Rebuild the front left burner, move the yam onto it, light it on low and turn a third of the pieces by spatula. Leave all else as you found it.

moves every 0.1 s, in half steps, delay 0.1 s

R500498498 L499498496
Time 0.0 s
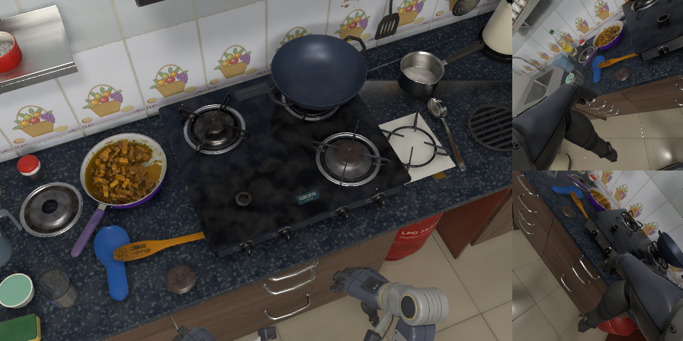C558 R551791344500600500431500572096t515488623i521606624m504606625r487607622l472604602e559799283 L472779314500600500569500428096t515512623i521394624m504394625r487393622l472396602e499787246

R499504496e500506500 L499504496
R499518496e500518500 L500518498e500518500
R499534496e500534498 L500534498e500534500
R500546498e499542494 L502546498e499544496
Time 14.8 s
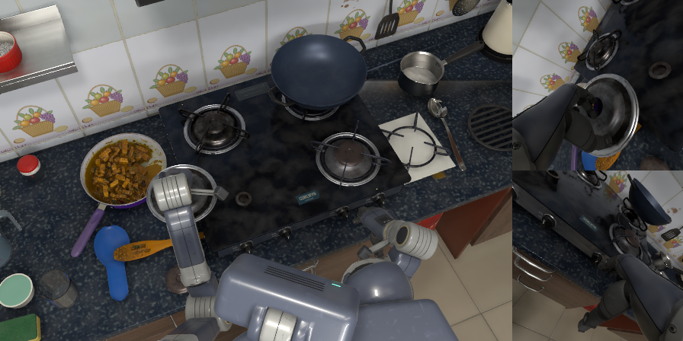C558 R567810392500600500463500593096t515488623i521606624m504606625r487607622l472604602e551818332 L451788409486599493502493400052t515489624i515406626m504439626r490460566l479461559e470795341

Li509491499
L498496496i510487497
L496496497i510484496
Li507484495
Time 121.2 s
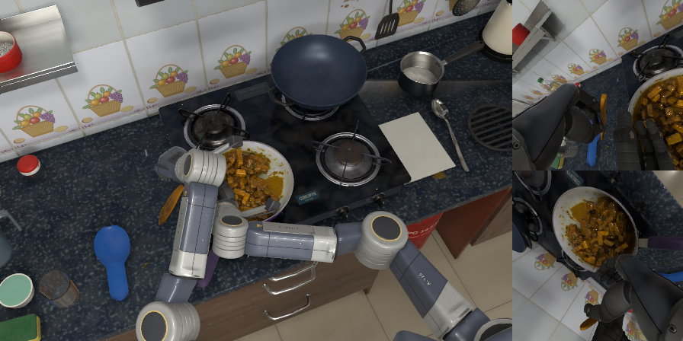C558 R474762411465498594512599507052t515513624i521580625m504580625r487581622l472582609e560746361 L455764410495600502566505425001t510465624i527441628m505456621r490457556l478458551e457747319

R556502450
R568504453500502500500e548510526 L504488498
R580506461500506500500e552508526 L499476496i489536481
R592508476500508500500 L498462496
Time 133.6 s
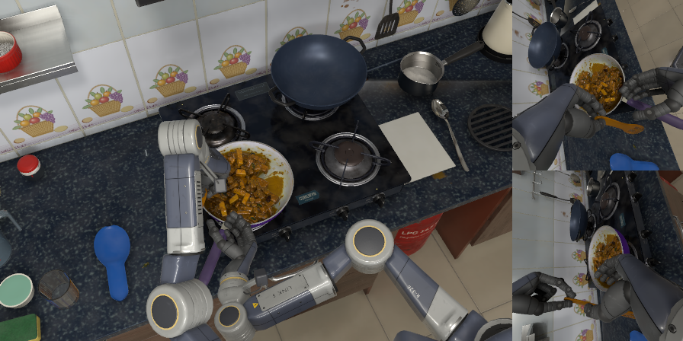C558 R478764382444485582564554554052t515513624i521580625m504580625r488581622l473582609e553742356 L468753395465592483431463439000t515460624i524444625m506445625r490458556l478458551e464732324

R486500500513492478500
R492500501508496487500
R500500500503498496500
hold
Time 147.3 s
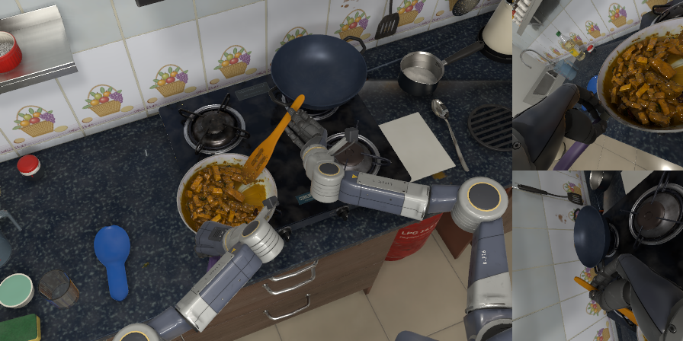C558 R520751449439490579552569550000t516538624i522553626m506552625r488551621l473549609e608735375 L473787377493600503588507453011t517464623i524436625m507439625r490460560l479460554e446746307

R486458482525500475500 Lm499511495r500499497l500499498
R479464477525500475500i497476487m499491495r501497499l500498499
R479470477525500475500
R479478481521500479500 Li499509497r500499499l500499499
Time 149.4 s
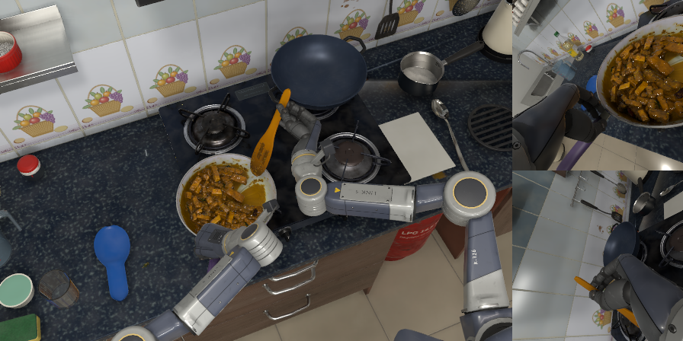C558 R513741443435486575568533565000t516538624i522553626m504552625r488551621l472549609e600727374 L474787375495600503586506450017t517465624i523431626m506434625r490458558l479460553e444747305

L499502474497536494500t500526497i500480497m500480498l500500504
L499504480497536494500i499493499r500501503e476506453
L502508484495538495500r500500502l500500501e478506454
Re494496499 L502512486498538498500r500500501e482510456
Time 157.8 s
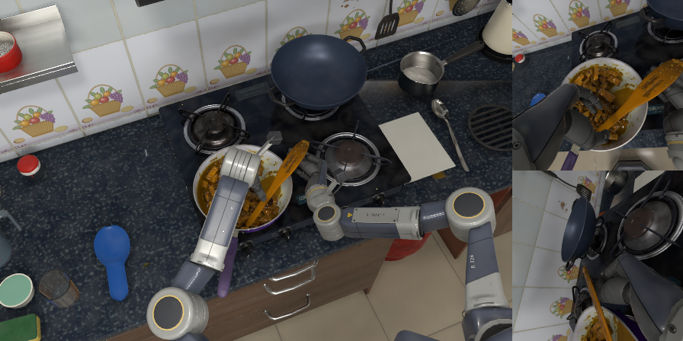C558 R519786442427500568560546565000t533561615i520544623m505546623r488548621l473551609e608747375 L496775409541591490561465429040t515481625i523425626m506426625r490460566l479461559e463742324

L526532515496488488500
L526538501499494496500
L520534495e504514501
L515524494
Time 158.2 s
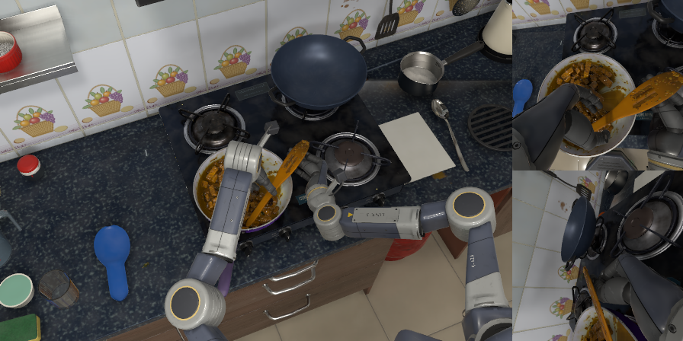C558 R519786442427500568560546565000t533561615i520544623m505546623r488548621l473551609e608747375 L502782414551586491564455438041t515482625i523425626m506425625r490460566l479461560e469745328

L509516495
L507512495
hold
hold
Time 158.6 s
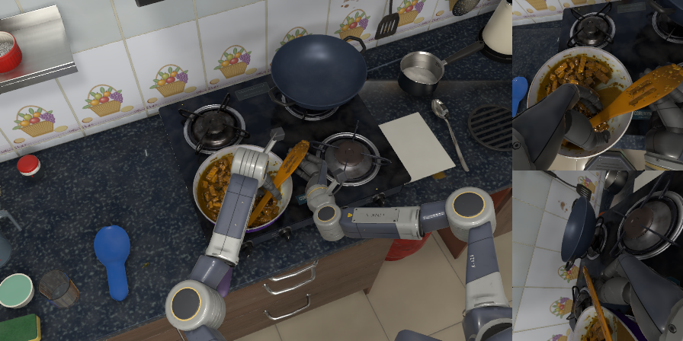C558 R519786442427500568560546565000t533561615i520544623m505546623r488548621l473551609e608747375 L505786413551586491564456438041t515482625i523425626m506425625r490460566l479461560e469747327

hold
hold
hold
hold
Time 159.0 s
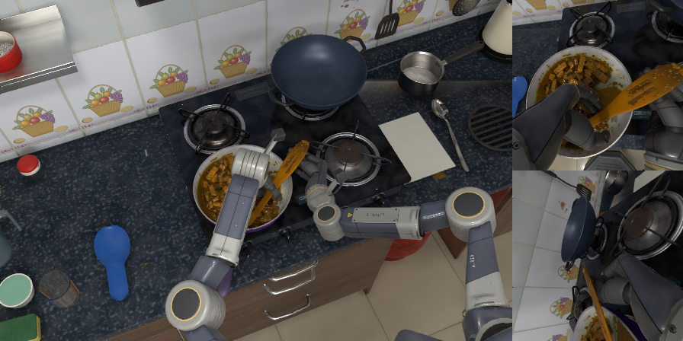C558 R519786442427500568560546565000t533561615i520544623m505546623r488548621l473551609e608747375 L505786413551586491564456438041t515482625i523425626m506425625r490460566l479461560e469747327

L498498496
hold
hold
hold
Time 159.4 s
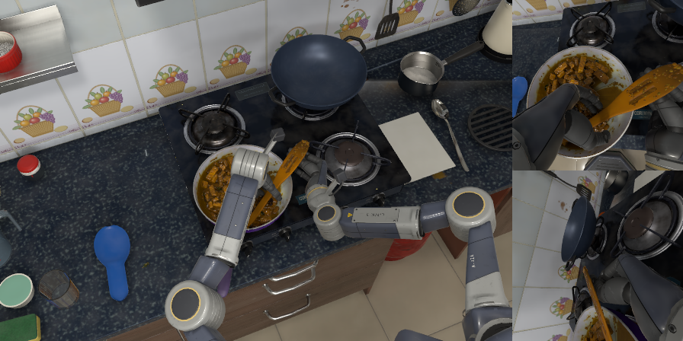C558 R519786442427500568560546565000t533561615i520544623m505546623r488548621l473551609e608747375 L504786413551586491564456438041t515482625i523425626m506425625r490460566l479461560e469747327

hold
L498502502499502496500t500494500i500506500m500505500
L497504504501504494500
L498502502i500506500m500505500
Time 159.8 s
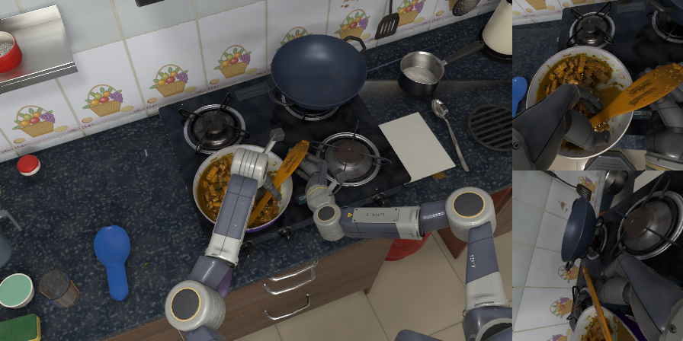C558 R519786442427500568560546565000t533561615i520544623m505546623r488548621l473551609e608747375 L504786413552585491564455437039t515481625i523426626m506426625r490460566l479461560e469747327

Lt500495500i500506500m500505500
Lt500496500i500506500m500505500
L502498498500500500500t500495500i500506500m500505500
Lt500495500i500506500m500505500
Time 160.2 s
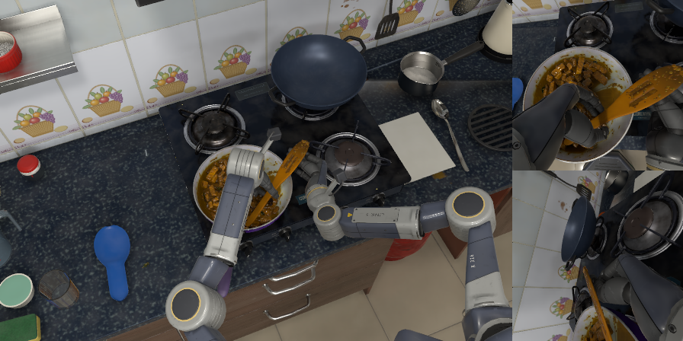C558 R519786442427500568560546565000t533561615i520544623m505546623r488548621l473551609e608747375 L504787414553584491562454436025t515474625i523435626m506433625r490460566l479461560e469748327

Lt500495500i500507500m500505500
Lt499500500i500502500m500505500
Lt500497499i500504499m500501499
Rt485500501i499494497m500499499 Lt500489497i499506498m500503498r500500499l500500499
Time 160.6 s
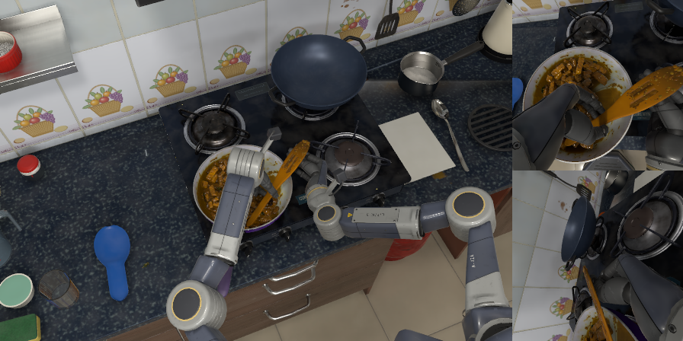C558 R519786442427500568560546565000t533561615i520544623m505546623r488548621l473551609e608747375 L504787414553584491562454437019t515472625i524439627m506438626r490460566l479461560e469748328

Rt486503499i499492496m500498499r500499499 Lt501481495i499509497m500506497r500500497l501500497
Rt487506498i499490495m500497499 L499498496t502478493i498511496m500508496
Rt488508496i500489494m500497499r500498499 Lr500500497l501500497
Rt489510494i500487493m500497498 Li498512496m499509497r500500497l501500497
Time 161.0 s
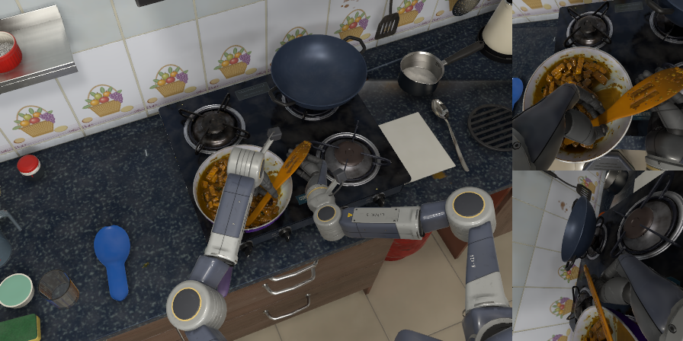C558 R519786442427500568560546565000t531563614i519544623m505544622r488548620l473551609e608747375 L504787414553584491562454437016t515470625i524439626m506439625r490460564l479461558e469748328

Rt488512492i499486492 Lm499509497r500500497
Lr500500497l500500498
Lm500509496r500500497l500500498
Rt488510494i499487493
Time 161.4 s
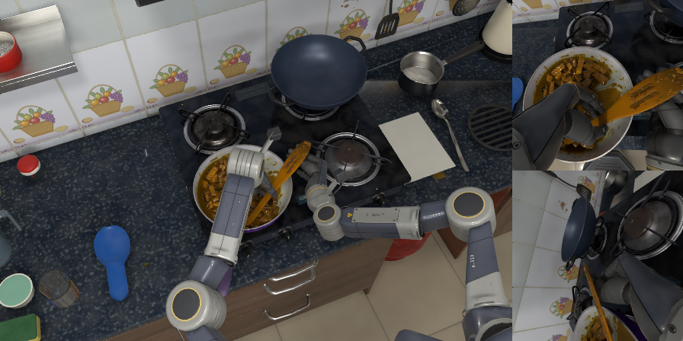C558 R519786442427500568560546565000t533564613i520542622m505541620r488546620l473551609e608747375 L504787414553584491562454437016t515470624i524439626m506439625r491460560l480461555e469748327

Lt503478492i497513495m500510495r500499498l500499498
hold
L502496498t503477492
L502492498r499499499l500499499
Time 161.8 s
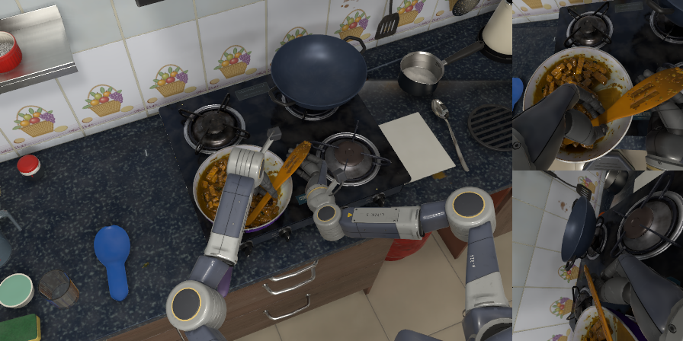C558 R519786442427500568560546565000t533564613i520543622m505541620r488546620l473551609e608747375 L504787414553584491562454437016t515470624i523439626m507439625r491459558l479460552e469747328

L502484498
L502472498
L502462500m499509496r500499499l500499499
L502456500
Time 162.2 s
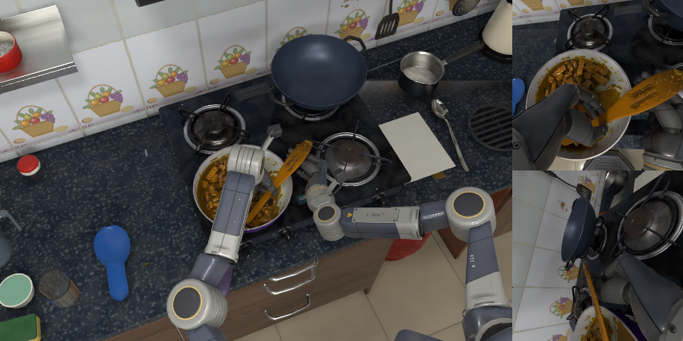C558 R519786442427500568560546565000t533564613i520543622m505541620r488546620l473551609e608747375 L504784414553584491562454436016t515470624i523439626m507439625r490459557l478459551e470746328

L500460498
L499476496
hold
hold
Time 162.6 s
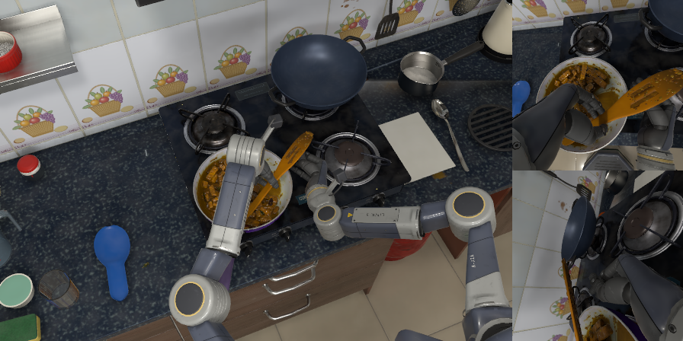C558 R519786442427500568560546565000t533564613i520543622m505541620r488546620l473551609e608747375 L504776415553584491562454437016t515470624i523439626m507439625r490458556l478458551e471742329

hold
hold
hold
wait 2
Rt490509494i499488493m500501500r500501500 L496476497502508504500
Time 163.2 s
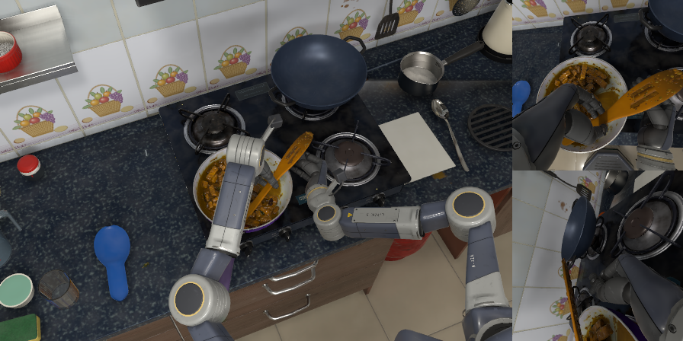C558 R519786442427500568560546565000t533564613i520543622m505541620r488546620l473551609e608747375 L504776415553584491562454437016t515470624i523439626m507439625r490458556l478458551e471742329

Rt487496503i500500499m499510503r499509502l498507501 L490448497506516511500
Rt485471510i501521504m499519504r499515502l498517501 L485422496508522517500e510450499
Rt488460512i501526504m499528505r499524502l499520501 L483408496511526519500e514440500
Ri501525504m500521503l501515500 L483408496511528521500e518442500
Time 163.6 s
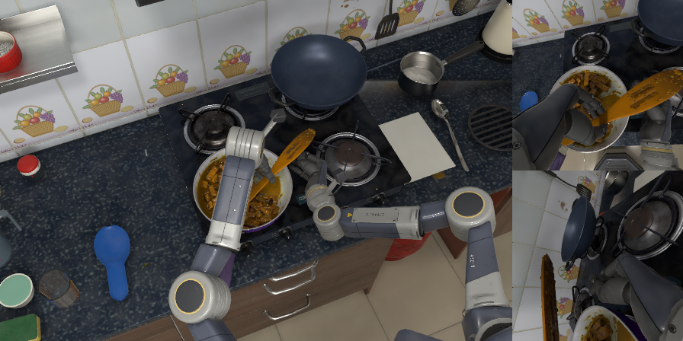C558 R519786442427500568560546565000t532561614i520543621m504550622r488554621l472559610e608747375 L502767415545588488558461429016t515470624i523439626m507439625r490458556l478458551e472736329

Rt490471506m500514501r500512500l501509499 L486418498511528521500
Rt492489500i500509500 L488436498511528521500
Ri500506500m500502500 L490450497511528521500
L489462495511528521500
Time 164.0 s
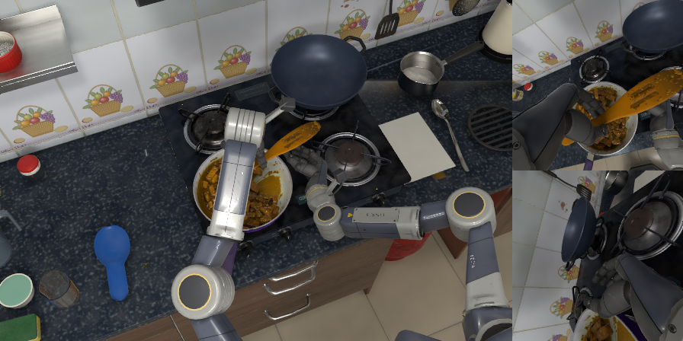C558 R519786442427500568560546565034t519522625i521569625m504573625r487573622l472575609e608747375 L498749415528595488546475415016t515470624i523439626m507439625r490458556l478458551e475725328

L489468493511528521500
L489474493511528521500
L491478493511528521500
L491484495511528519500
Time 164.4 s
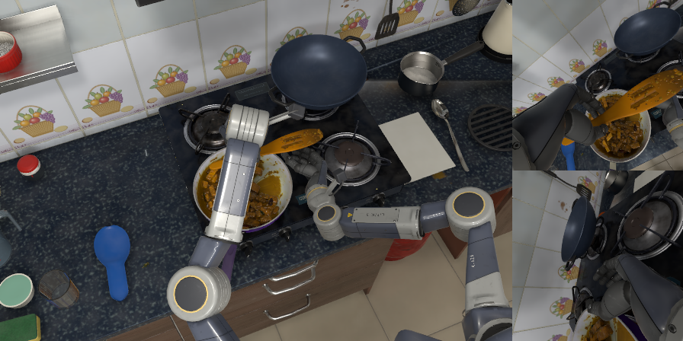C558 R519786442427500568560546565038t515521624i521573625m504573625r487573622l472575609e608747375 L495743414510599491530488405016t515470624i523439626m507439625r490458556l478458551e473722326

R502498498 L491486495511528519500
R508492499 L489486493511528521500e478496487
R518484500 L491486493511528521500
R529478502 L491486493511528521500
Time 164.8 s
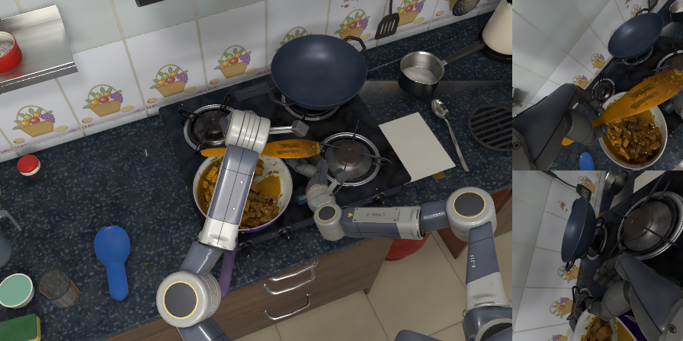C558 R520786442427500568560546565038t515521624i521573625m504573625r487573622l472575609e608746375 L492739414493600499510499400016t515470624i523439626m507439625r490458556l478458551e469721324

R535474504 L491486493511528519500
R535468504 L491486493511528519500
R533464502502498502500 L491488493511528521500
R528460498502494504500 L491490493511528521500
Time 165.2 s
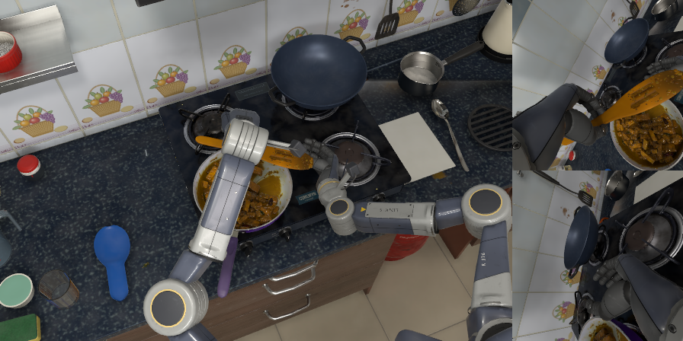C558 R527780443427500568560546565038t515521624i521573625m504573625r487574622l472575609e615742374 L490736414479597509488507401016t515470624i523439626m507439625r490458556l478458551e464722321

R521456493503490506500 L491490493511528521500
R513450488505484507500 L493492491511528521500
R504446485507482509500 L495494491511528519500e478506483
R500442484507480511500 L495496491511528519500
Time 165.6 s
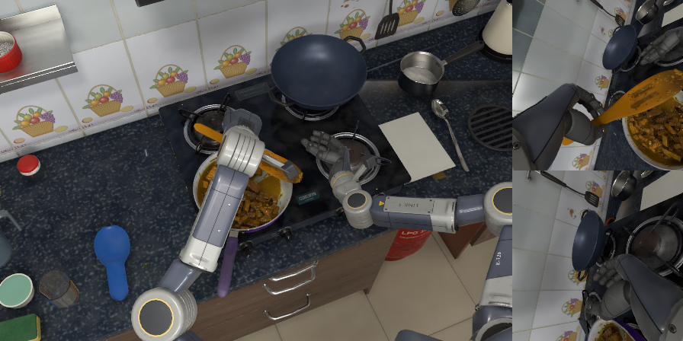C558 R531771442422496562553547570038t515521624i521573625m504573625r487574622l472575609e624737372 L487734413467591523465511407016t515470624i523439626m507439625r490458556l478458551e459723317

R495442480507478511500 L493498491511528521500
R493442479509478511500 L493500491511528521500
R491444477509478511500 L495500491509528521500t504477492m499508497r500499500
R487446477507480511500 L496502488509528521500
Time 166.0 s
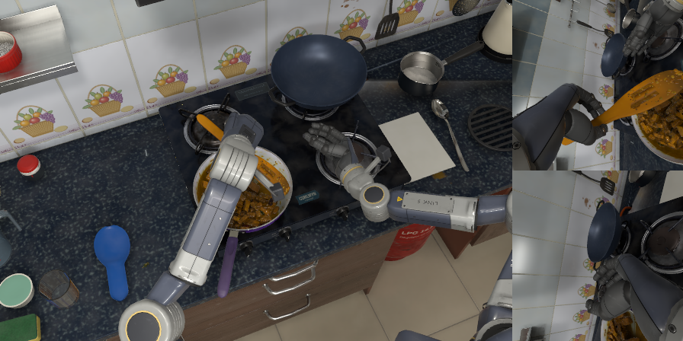C558 R530758438414486549538546580038t515521624i521573625m504573625r487574622l472575609e632734369 L486734413459583538445511417016t515470624i523439626m507439625r490458556l478458551e453726313

R483446476507480511500 L496504488511528519500
R481448474507478511500 L496506488511528519500
R476452473507480511500 L496506486511528521500e479520481
R470458474507482511500 L496506486511528521500e482520482
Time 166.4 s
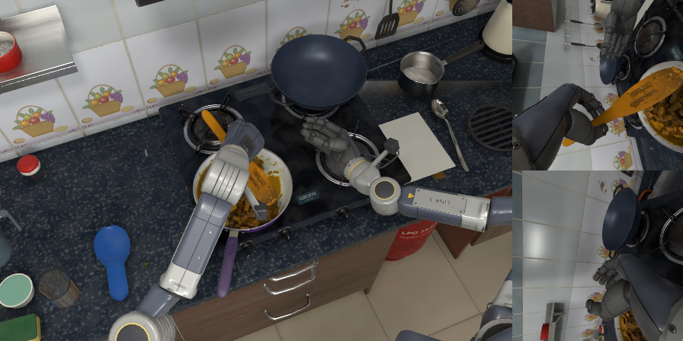C558 R526746433409476533521544587038t515521624i521573625m504573625r487574622l472575609e637734367 L485734411457573553427506432016t516470624i523439626m506439625r490457556l478458551e449730309

R464462474507482509500 L496506488511528521500e484520484
R461468477505482507500 L496506488511528521500
R458472475505484507500 L494506489509528519500
R454474476505486509500 L496504488509528519500t502477492
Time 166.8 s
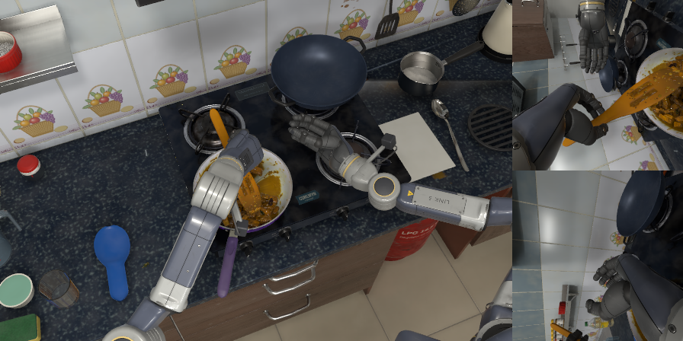C558 R519738427407468520505541591038t515521624i521573625m504573625r487574622l472575609e636737368 L484735410459561568414498449016t516470624i523439626m506439625r490457556l478458551e444734305

R455476478505486509500 L496506488511528521500
R454478476505486507500 L497506490511530521500
R454478474505486505500 L495506493511528521500
R452478474505486507500 L495504491511528521500
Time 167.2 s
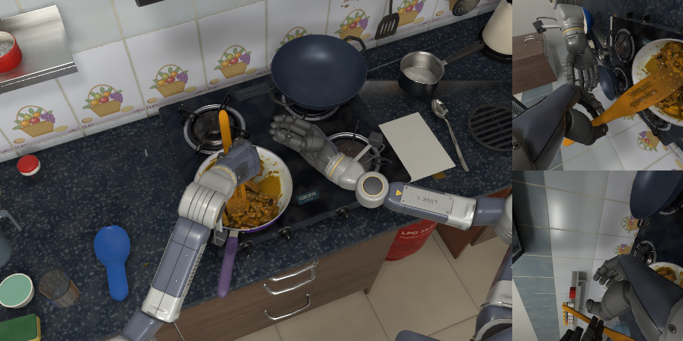C558 R509732422408462508493537592038t515521624i521573625m504573625r487574622l472575609e630743370 L483737408466550580406487469016t516470624i523439626m506439625r490457556l478458551e442740302

R454478476505488507500 L495504491509528521500
R463482479505490505500 L497504490508524517500e498510496
R474486483504492503500 L499504492506518513500
R489492489502496504500 L499502494503510508500
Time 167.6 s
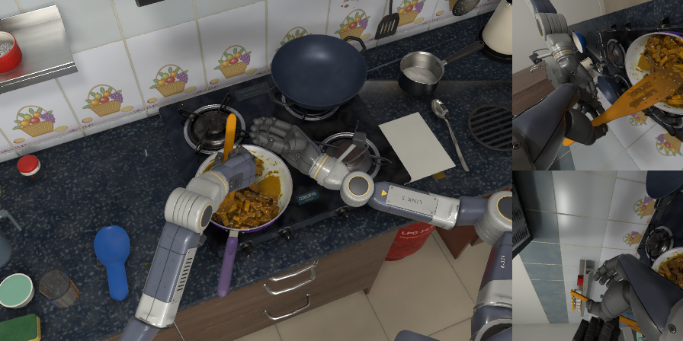C558 R499728417409458498483534593038t515521624i521573625m504573625r487574622l472575609e623747373 L483737407477539589404475486016t516470624i523439626m506439625r490457556l478458551e441744300

R499496494500498502500
hold
R502498498
hold
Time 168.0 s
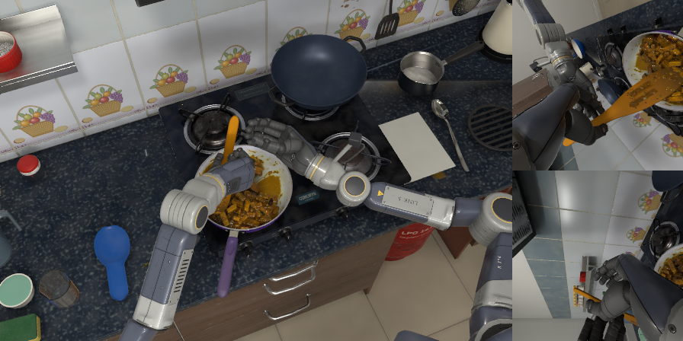C558 R497727416410456496480533592038t515521624i521573625m504573625r487574622l472575609e621749373 L483738407480537590405472490016t516470624i523439626m506439625r490457556l478458551e440745299

hold
hold
L502498498t501477492
R501498496
hold
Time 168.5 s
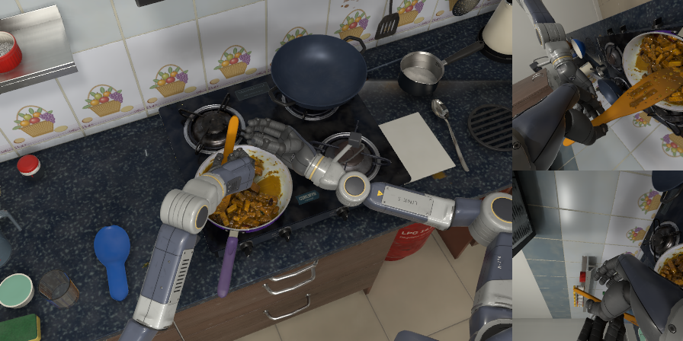C558 R497727416410456496480533592038t515521624i521573625m504573625r487574622l472575609e621749373 L483738407480538590405472490016t516470624i523439626m506439625r490457556l478458551e440745299

hold
hold
R492490499500500498500
R480482499499498496500
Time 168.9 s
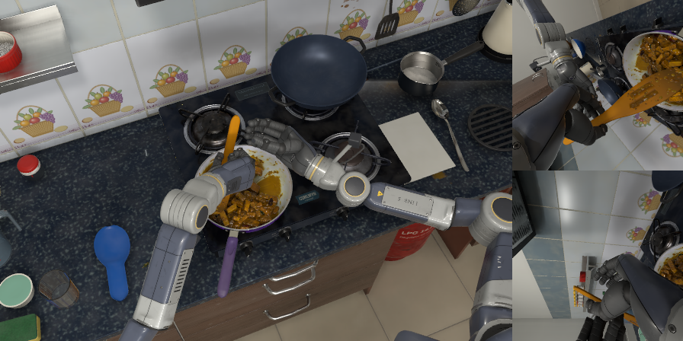C558 R497727416410457496480533592038t515521624i521573625m504573625r487574622l472575609e621749373 L483738407479538590405472490016t515470624i523439626m506439625r490457556l478458551e440745299

R472476500499498494500
R470476500497498494500
R472476500498498496500
R478482499
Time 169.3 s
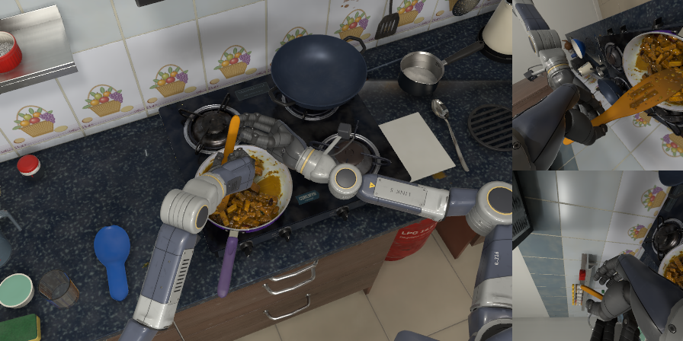C558 R491722416409460495480535592038t515521624i521573625m504573625r487574622l472575609e617739374 L482738407479538590405472490016t515470624i523439626m506439625r490457556l478458551e440745299

R483486496500500498500
R488492498e480496503
Re490502501
R499498496
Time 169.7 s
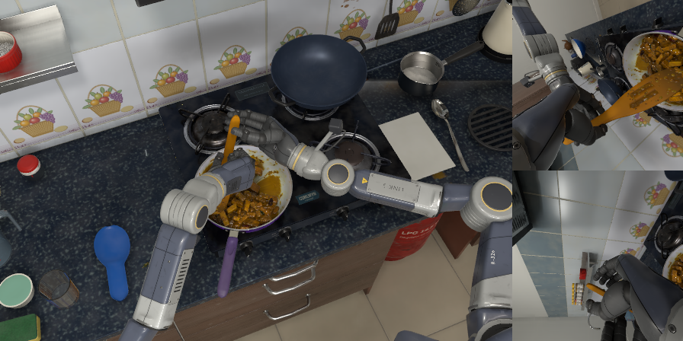C558 R486720416408461495480535591038t515521624i521573625m504573625r487574622l472575609e612734374 L483738407479538590405472490016t515470624i523439626m506439625r490457556l478458551e440745299

R502498498
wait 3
R504498498
hold
L502498498
hold
